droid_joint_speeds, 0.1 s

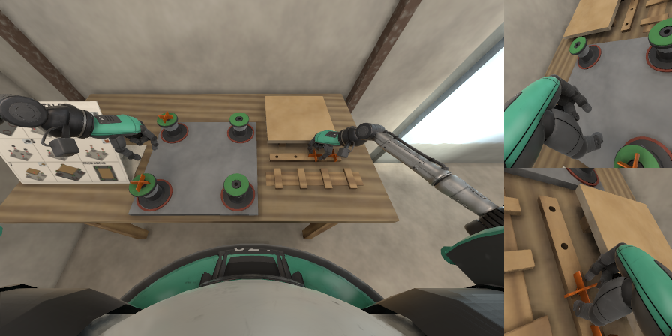R joints 32 51 -45 82 79 -45 -36, 512 -267 12, 0 0 -100, 71 71 0, 20, tips 15 22 124, 15 72 125, 6 43 74, -10 40 66, -21 39 59. L joints 63 96 -74 123 99 -42 -24, 388 304 195, 0 0 -100, -71 70 0, 21, tips 15 -22 124, 15 -72 125, 6 -43 74, -10 -40 66, -21 -39 60. Torso joints 314. Base. Head 0 55. Camera 96 0 577, 53 0 -85, 0 -100 0

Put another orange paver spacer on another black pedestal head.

[0.00, 0.00, 0.00, 0.00, 0.00, 0.00, 0.00, 0.80, 0.000, 0.025, 0.000, 0.001, -0.025, 0.000, 0.000, 0.000, 0.000, 0.000, 0.000, 0.000, 0.000, 0.000, 0.000, 0.00, 0.00, 0.00, 0.00, 0.00, 0.00, 0.00, 0.78, 0.000, 0.000, 0.000, 0.000, 0.000, 0.000, 0.000, 0.000, 0.000, 0.000, 0.000, 0.000, 0.000, 0.000, 0.000, 0.000, 0.000, 0.000, 0.00, 0.00, 0.00]
